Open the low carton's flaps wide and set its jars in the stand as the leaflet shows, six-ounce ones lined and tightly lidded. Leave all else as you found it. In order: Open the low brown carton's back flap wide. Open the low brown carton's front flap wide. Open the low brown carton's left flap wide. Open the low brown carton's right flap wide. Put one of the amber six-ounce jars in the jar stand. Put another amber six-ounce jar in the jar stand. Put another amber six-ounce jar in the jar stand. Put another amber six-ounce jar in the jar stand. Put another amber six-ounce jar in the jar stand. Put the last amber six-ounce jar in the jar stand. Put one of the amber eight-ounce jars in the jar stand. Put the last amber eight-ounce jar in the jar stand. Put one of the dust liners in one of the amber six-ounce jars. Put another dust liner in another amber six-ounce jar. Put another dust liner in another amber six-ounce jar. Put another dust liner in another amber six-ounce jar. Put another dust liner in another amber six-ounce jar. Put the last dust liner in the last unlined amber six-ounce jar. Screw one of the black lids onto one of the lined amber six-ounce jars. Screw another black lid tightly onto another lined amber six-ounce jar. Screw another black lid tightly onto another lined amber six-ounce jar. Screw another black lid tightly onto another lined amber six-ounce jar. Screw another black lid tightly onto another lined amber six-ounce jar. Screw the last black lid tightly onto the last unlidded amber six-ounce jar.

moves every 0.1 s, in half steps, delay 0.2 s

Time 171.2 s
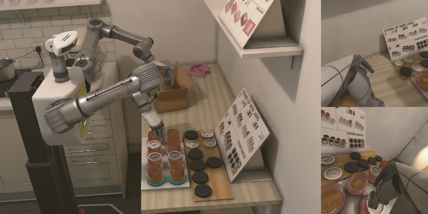C530 R493744605511599506558499418004t517536622i518566624m507546580r489544571e479642556 L493715689504594466401500488055t511498634i516400636m507453580r489456571e395648749

R626506537494438504500
R603538530494440504500i500499500
R577572521494444502500
R544580512496458500500
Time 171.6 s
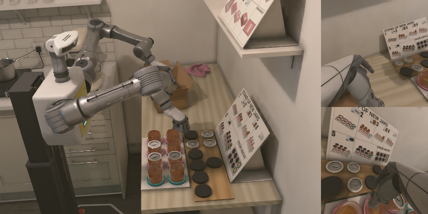C530 R518745613502600503587500450003t517536622i518566624m507546580r489544571e481647554 L493715689504594466401500488055t511498634i516400636m507453580r489456571e394648749

R522564507498472500500
R506534502
R498512500502496498500
hold
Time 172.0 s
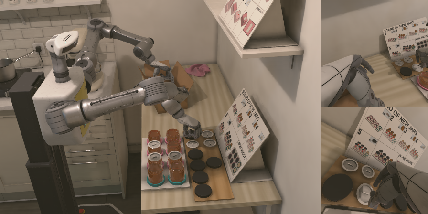C530 R527758616499600499596501474003t517536622i518566624m507546580r489544571e483656555 L493715689504594466401500488055t511498634i516400636m507453580r489456571e394648749

hold
hold
hold
R498500496
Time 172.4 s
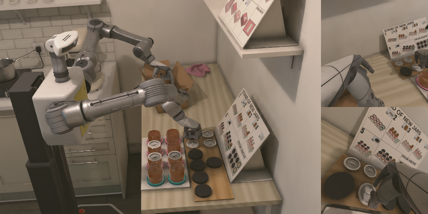C530 R527760616500600500597500476003t517536622i518566624m507546580r489544571e484657555 L493715689504594466401500488055t511498634i516400636m507453580r489456571e394648749

hold
hold
hold
R500510498
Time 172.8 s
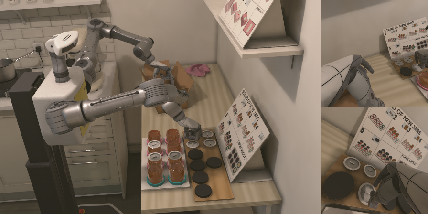C530 R527760616500600500597500475003t517536622i518566624m507546580r489544571e484657555 L493715689504594466401500488055t511498634i516400636m507453580r489456571e394648749

R500522498
R498530498
R498528498
R496526498
R498520498
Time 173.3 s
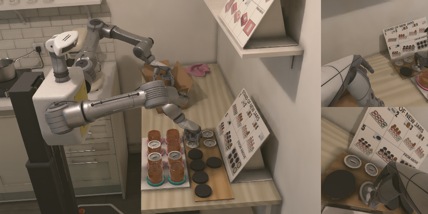C530 R527765616500600500597500475003t517536622i518566624m507546580r489544571e484661556 L493715689504594466401500488055t511498634i516400636m507453580r489456571e394648749

R498512498
hold
hold
hold
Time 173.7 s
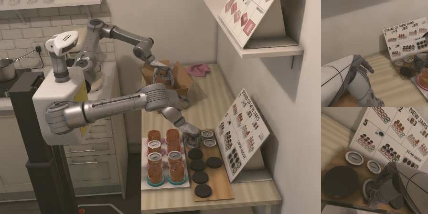C530 R528769616500600500597500475003t517537622i519565624m507546580r489544571e484663556 L493715689504594466401500488055t511498634i516400636m507453580r489456571e394648749

Rt500502500i500497500
Rt501504500i501495500
hold
Rt501504501i501495500
Rt500504501i500495500
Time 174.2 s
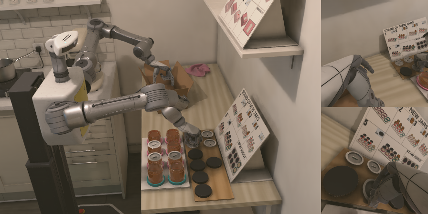C530 R528769616500600500597500475000t518540622i519561624m507547580r489544571e484664556 L493715689504594466401500488055t511498634i516400636m507453580r489456571e394648750

Rt500499500i500495500
Rt500504498i500496498
Rt501514493i502488492m500500497r500500497
R498492498t502523489i504482487
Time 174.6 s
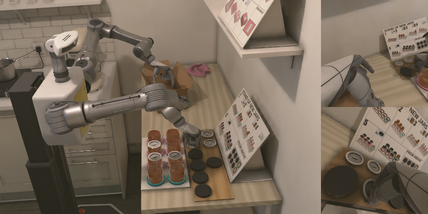C530 R527769616500600500597500475000t518541622i519557624m507547580r489544571e484664556 L493715689504594466401500488055t511498634i516400636m507453580r489456571e394648749

R496474498t503524489i505480486m500500496r500500497
R492446494498498500500t503524489m500500497r500500497
R486416491496496500500t503524488i505479485m500500497r500500497
R469402481496494500500t503523488m500500497r500500497
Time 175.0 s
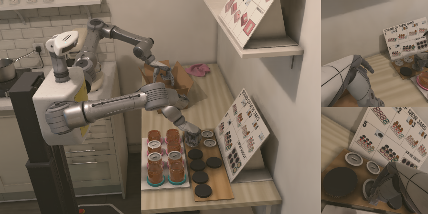C530 R527764616500600500597500476000t518543622i519557623m507547575r489544567e484660555 L493715689504594466401500488055t511498634i516400636m507453580r489456571e394648749

R445406466494494500500t502523488m500500497r500501497
R420432453492494502500t502523488m500500497r500501497
R404466442492494502500t502523488m500500497r500501497
R410496445492496502500t502523488m500500497r500501497e489466482
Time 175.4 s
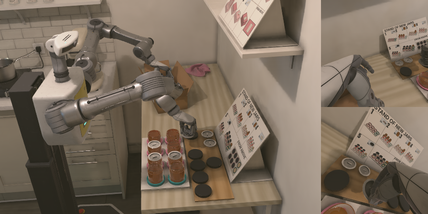C530 R517746610501600496598499480000t518543622i519557624m507547572r489545563e481643548 L493715689504594466401500488055t511498634i516400636m507453580r489456571e394648750

R434512458494498502500t502523488m500501498e496486496
R463514477t502523488m500501498r500501499
R484508489t502523488m500502499
R494502496t502523488m500501499
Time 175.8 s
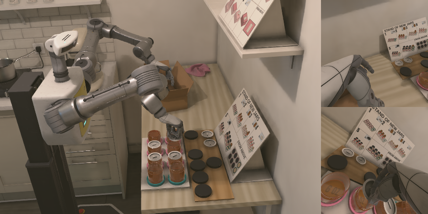C530 R503747601500600493598498482000t518543622i519557624m507548568r489546560e479638545 L493715689504594466401500488055t511498634i516400636m507453580r489456571e395648750

Rt502523488
Rt502523488
R498502498t502523488
R498510496t502523488
R498518496t502523488
